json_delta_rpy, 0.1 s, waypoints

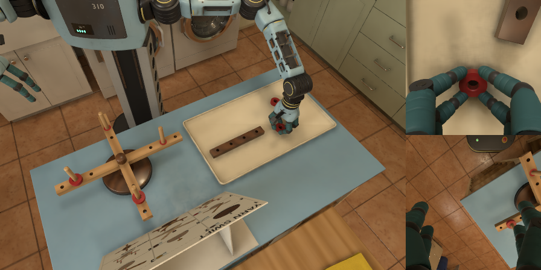R 411 -156 1106, 0 0 -100, 0 100 0, 112, tips 19 -66 131, 19 66 131, -19 66 131, -19 -66 131. L 276 661 824, 0 0 -100, -70 -72 0, 13, tips 20 13 130, 19 -15 131, -19 -14 131, -19 14 131. Base. Camera 903 401 1689, -55 -3 -83, -6 100 1

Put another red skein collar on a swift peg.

{"right": {"position": {"x": -0.3, "y": -0.7, "z": 0.0}, "rotation": {"roll": 0.1, "pitch": -0.1, "yaw": 0.0}}, "left": {"position": {"x": 0.2, "y": -0.3, "z": 14.4}, "grip": 0.00, "thumb": {"thumb_x": -1.1, "thumb_y": -11.8, "thumb_z": -5.1}, "index": {"index_x": 0.0, "index_y": 17.9, "index_z": -8.0}, "middle": {"middle_x": 0.0, "middle_y": 18.1, "middle_z": -7.8}, "ring": {"ring_x": 0.0, "ring_y": -18.0, "ring_z": -8.0}}, "base": {"forward": -0.2, "left": 0.0, "turn_left": 0.0}}
